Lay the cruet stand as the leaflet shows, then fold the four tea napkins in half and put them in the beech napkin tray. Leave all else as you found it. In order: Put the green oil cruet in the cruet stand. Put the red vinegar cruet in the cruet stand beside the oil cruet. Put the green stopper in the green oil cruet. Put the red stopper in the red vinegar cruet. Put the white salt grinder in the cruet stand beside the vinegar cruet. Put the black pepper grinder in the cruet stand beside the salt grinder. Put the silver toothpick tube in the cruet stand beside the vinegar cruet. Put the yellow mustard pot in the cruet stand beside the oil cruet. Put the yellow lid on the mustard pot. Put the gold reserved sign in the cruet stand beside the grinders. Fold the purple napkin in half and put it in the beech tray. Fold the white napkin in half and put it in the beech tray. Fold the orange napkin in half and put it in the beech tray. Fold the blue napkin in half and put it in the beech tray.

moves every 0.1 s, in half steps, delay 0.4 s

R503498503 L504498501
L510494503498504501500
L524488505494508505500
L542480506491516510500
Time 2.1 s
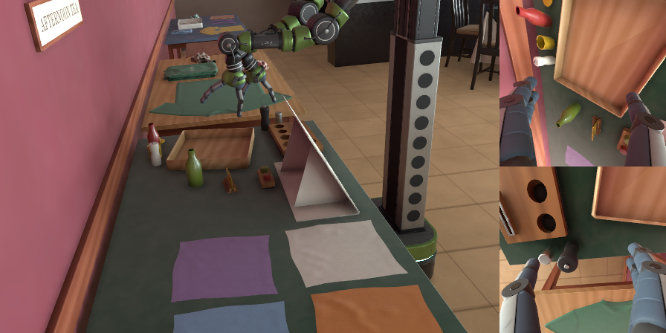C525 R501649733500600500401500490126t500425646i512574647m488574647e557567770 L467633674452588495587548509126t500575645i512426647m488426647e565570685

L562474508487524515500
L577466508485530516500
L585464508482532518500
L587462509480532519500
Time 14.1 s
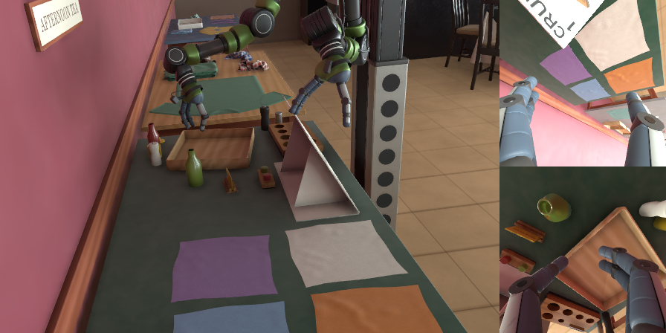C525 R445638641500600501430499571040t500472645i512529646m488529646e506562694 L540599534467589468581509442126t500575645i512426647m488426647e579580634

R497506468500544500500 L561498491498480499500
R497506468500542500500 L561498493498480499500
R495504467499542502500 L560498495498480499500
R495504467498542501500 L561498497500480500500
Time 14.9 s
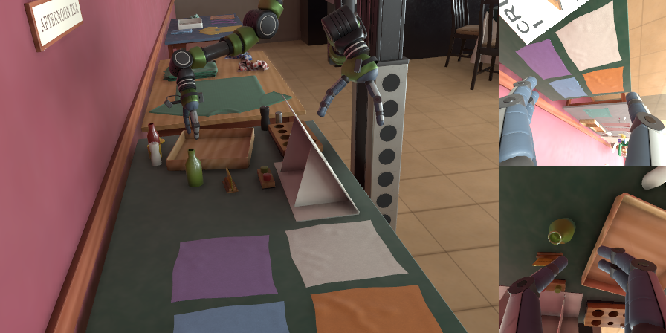C525 R444641630500600501473499596044t500469646i512530647m488530647e510564691 L560599529475588460592509463126t500575645i512426647m488426647e573580636

R498504466500542500500 L562500504500480500500
R497504468500542500500 L558500507500480500500
R498504472500536500500 L552500507500482500500
R498504479499528502500 L541498508500486500500
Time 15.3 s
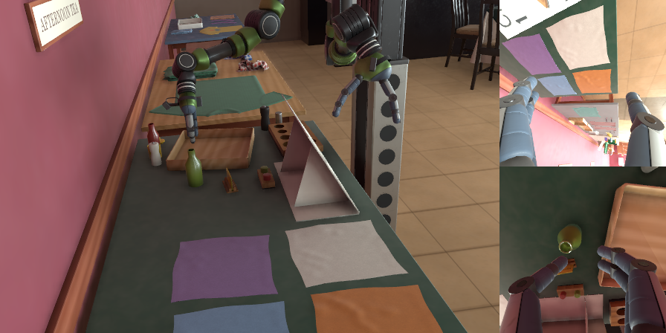C525 R443642625500600500494500600044t500469646i512530647m488530647e511564690 L568599529479588458596509472126t500575645i512426647m488426647e571580636

R499502489499518502500 L527498506
hold
hold
R502498501
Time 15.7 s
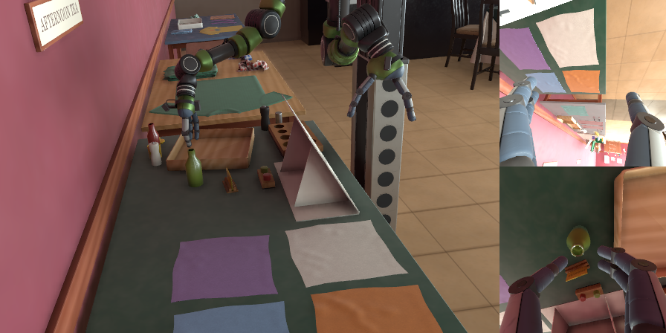C525 R442643619501600501519499598044t500469646i512530647m488530647e511562686 L578599529484589456598509484126t500575645i512426647m488426647e568580636

hold
hold
R501512502
R501526502
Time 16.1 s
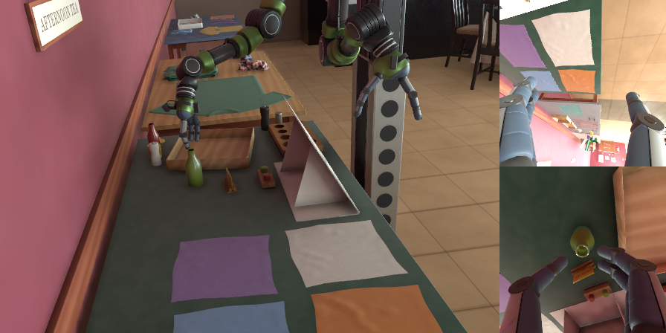C525 R442643618500600500524500597044t500469646i512530647m488530647e511562686 L580599529485589456599509486126t500575645i512426647m488426647e568580636

R501536502
R499536502
R502534501
R502530501
R501524502
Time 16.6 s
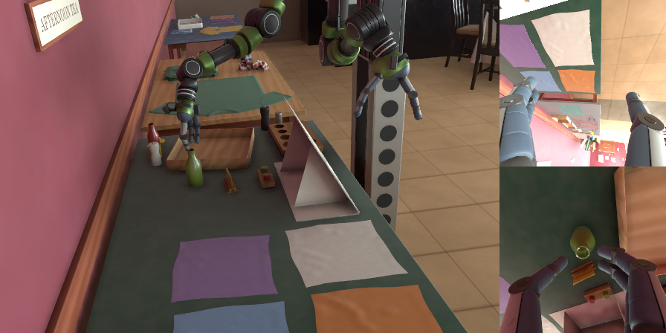C525 R442646618500600500524500597044t500469646i512530647m488530647e511562685 L580599529486589456599509486126t500575645i512426647m488426647e568580636

R501518502
hold
hold
hold
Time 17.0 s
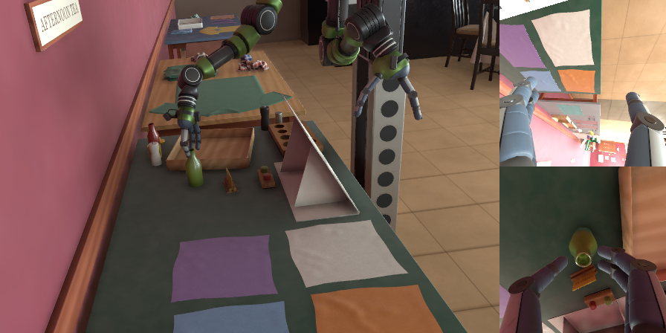C525 R442652617500600500524500597044t500469646i512530647m488530647e507557682 L580599529486589456599509486126t500575645i512426647m488426647e568580636

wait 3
R503498503
hold
hold
R503496503
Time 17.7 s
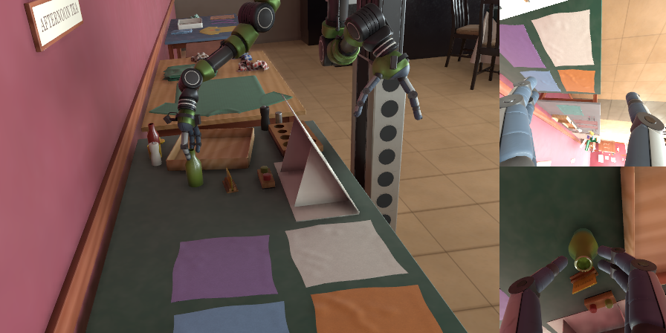C525 R441653618500600500524500597044t500469646i512530647m488530647e505556681 L580599529486589456599509486126t500575645i512426647m488426647e568580636

hold
hold
hold
Rt500504500i500495500m500495500
Rt500505500i500494500m500494500
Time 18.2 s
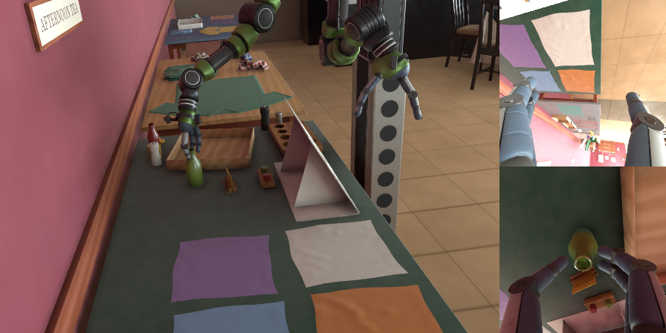C525 R442653618500600500524500597044t500469646i512530647m488530647e506556682 L580599529486589456599509486126t500575645i512426647m488426647e568580636

Rt500505500
Rt500505500i500494500m500494500
Rt500505500i500494500m500494500
Rt500505500i500494500m500494500
Rt500505500i500494500m500494500
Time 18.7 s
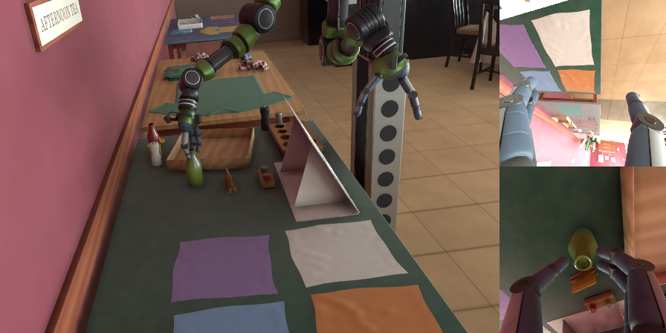C525 R442653618500600500524500597038t500471646i512527647m488527647e506556682 L580599529486589456599509486126t500575645i512426647m488426647e568580636

Rt500505500i500494500m500494500
Rt500505500i500494500m500494500
Rt500501500i500499500m500494500
Rm500494500
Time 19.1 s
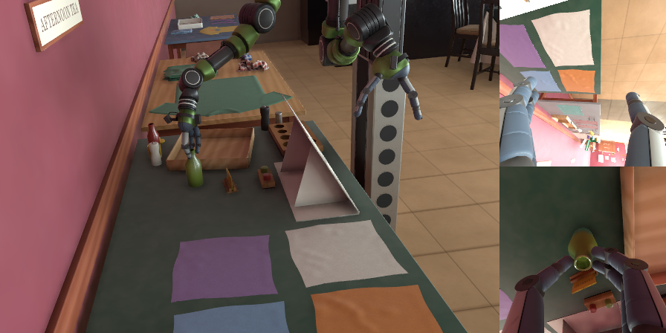C525 R442653618500600500524500597024t500478646i512519647m488519647e506556682 L580599529486589456599509486126t500575645i512426647m488426647e568580636

Rt500505498i500494498m500497498
Rt500512496i500490497m500494497
Rt500514495i500489496m500492496
hold
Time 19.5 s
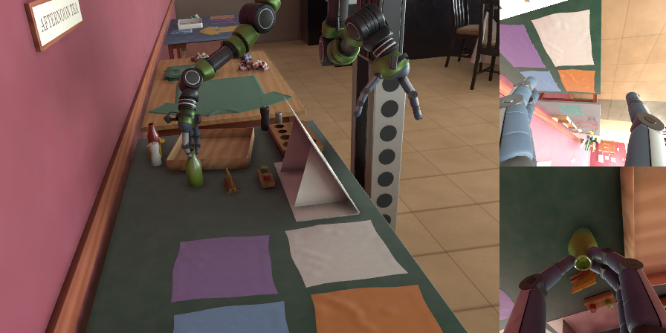C525 R442653618500600500524500597018t500480646i512517648m488514648e506556682 L580599529486589456599509486126t500575645i512426647m488426647e568580636

Ri500489496
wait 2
R503482503
R505464506498498499500
R507440506
R509422511498496499500
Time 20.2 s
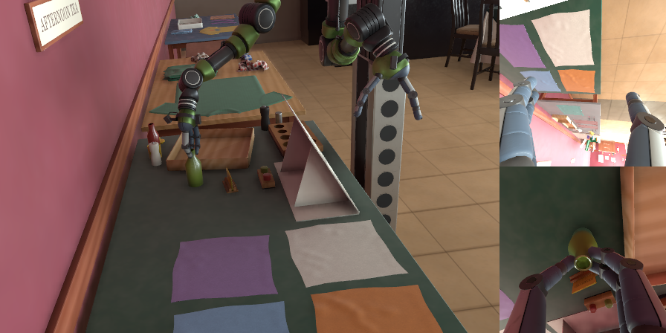C525 R442653618500600500524500597016t500482645i512516647m488513647e506556682 L580599529486589456599509486126t500575645i512426647m488426647e568580636

R514416517500494500500t500513495i500487495m500491496
R522422525500490500500t500515494i500486495m500490496
R532440539500488500500t500516493i500485494m500489495
R544458550500484500500
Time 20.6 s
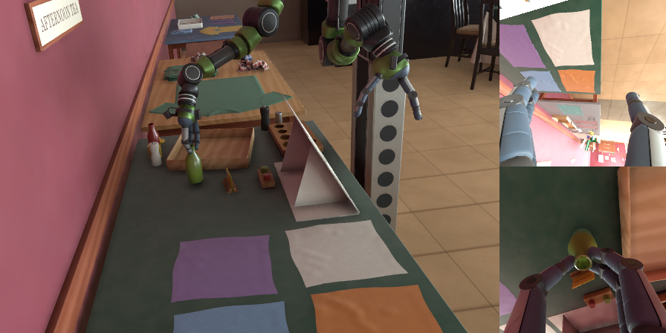C525 R442648618500600500524500597015t500482645i512516647m488513647e509560685 L580599529486589456599509486126t500575645i512426647m488426647e568580636

R555474562500482500500
R561486570500480500500
R566494574500480500500
R568496574501478498500
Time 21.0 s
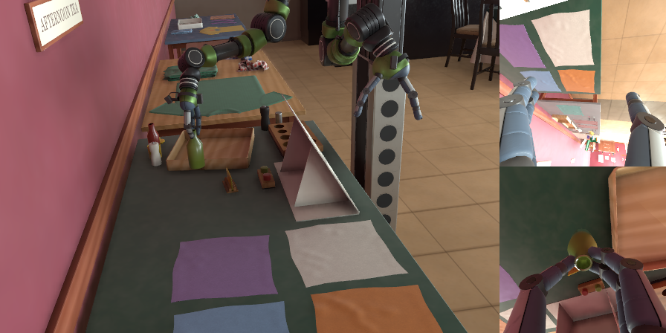C525 R446636623500600499517501598014t500483645i512516647m488512646e518569692 L580599529486589456599509486126t500575645i512426647m488426647e568580636

R568498574501478498500
R567498576501478498500
R567498576500478500500
R567498576500478500500
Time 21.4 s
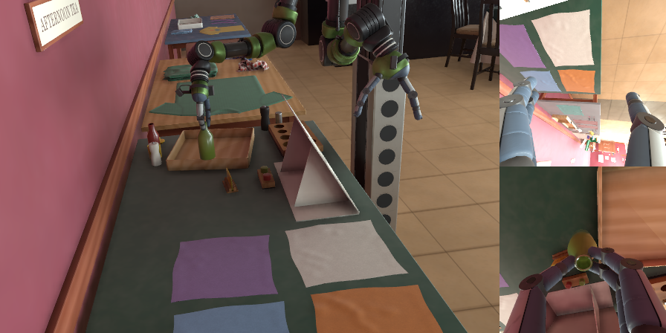C525 R456634634499600499506501600014t500483645i512516647m488512646e528576702 L580599529486589456599509486126t500575645i512426647m488426647e568580636

R568498574500478500500
R568498574502478499500
R568498574502478499500
R568498574502478499500
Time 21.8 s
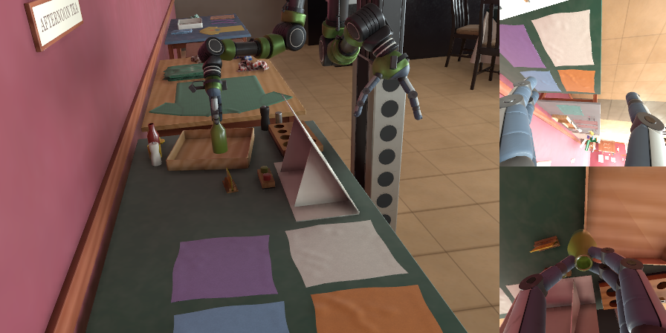C525 R465634644500600499496501600014t500483645i512516647m488512646e536579708 L580599529486589456599509486126t500575645i512426647m488426647e568580636

R569498568500478500500
R574498561500478500500
R581498551500476500500
R585500544501474498500
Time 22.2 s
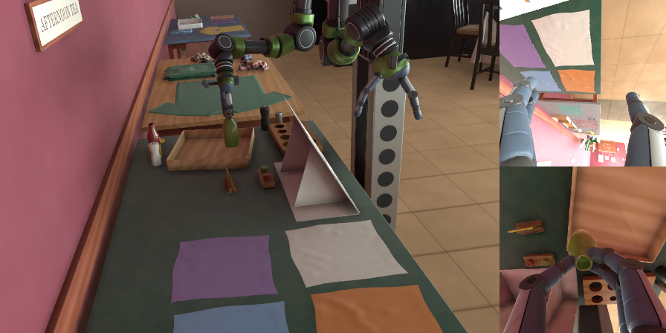C525 R475634656500600499484501599014t500483645i512516647m488512646e546582716 L580599529486589456599509486126t500575645i512426647m488426647e568580636

R590500533501474498500
R595500526501472498500
R598500521500472500500
R599502519500472500500
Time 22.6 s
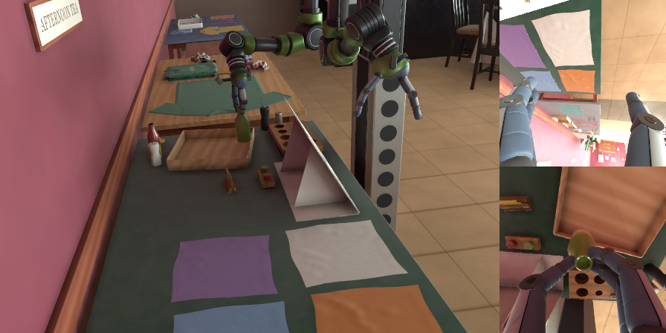C525 R487634665500600499471501596014t500483645i512516647m488512646e557583722 L580599530486589456599509486126t500575645i512426647m488426647e568580636

R599502519500472500500
R597502518501472498500
R597502518501472498500
R595506516501474498500
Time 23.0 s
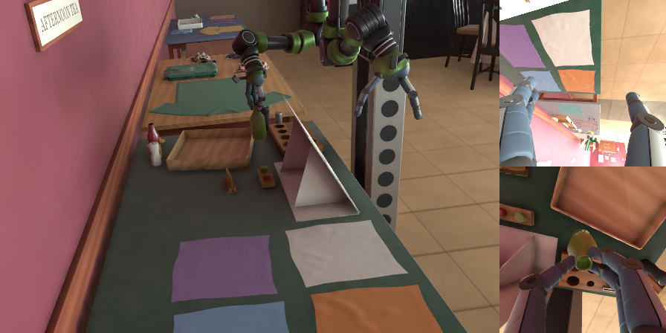C525 R504634670500600499455501589014t500483645i512516647m488512646e570582730 L580599530486589456599509486126t500575645i512426647m488426647e568580636

R589518510500476500500
R577532502500482500500t500514495i500484494m500489496
R556540494500488500500
R538540490500492500500
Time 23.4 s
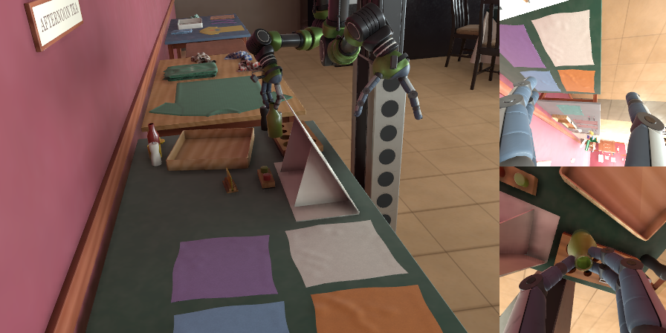C525 R517634672500600500444500583014t500483645i512516647m488512646e577580735 L581599530486589456599509486126t500575645i512426647m488426647e568580636

R521528492
R512516495
hold
hold
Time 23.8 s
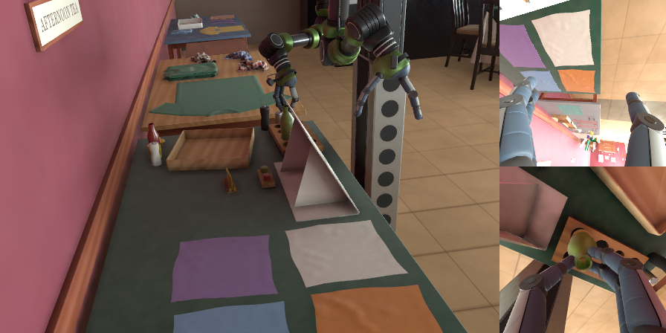C525 R529639673500600500436500577015t500483645i512516647m488512646e581578743 L581599530485589456599509486126t500575645i512426647m488426647e568580636

hold
R500498500
hold
hold
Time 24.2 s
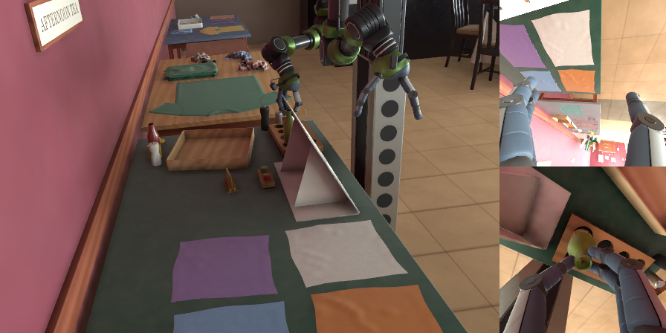C525 R531642672500600500435500576015t500483645i512516647m488512646e581577745 L581599530485589456599509486126t500575645i512426647m488426647e568580636

R498500499
R499500498
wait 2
R500498500
hold
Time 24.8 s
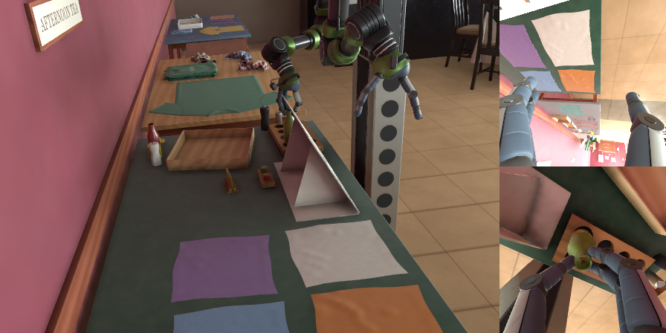C525 R531642672500600500435500576015t500483645i512516647m488512646e581577745 L581599530485589456599509486126t500575645i512426647m488426647e568580636

hold
R501500502499500502500
R501502502501500504500
R503504503500500506500
R501504502500500506500
R501504502500500506500
